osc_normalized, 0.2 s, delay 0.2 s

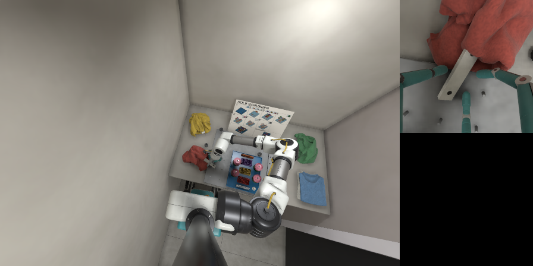R 342 -31 812, -9 14 -99, 89 -43 -14, 53, tips 0 -45 200, 23 14 199, -23 13 200. Base. Camera 34 3 2032, 40 7 -92, 16 -99 0

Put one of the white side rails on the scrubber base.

[0.000, 0.000, 0.000, 0.000, 0.000, 0.000, 0.46, 0.000, 0.101, 0.000, 0.000, 0.000, 0.000, 0.000, 0.000, 0.000, 0.000, 0.000, 0.000]
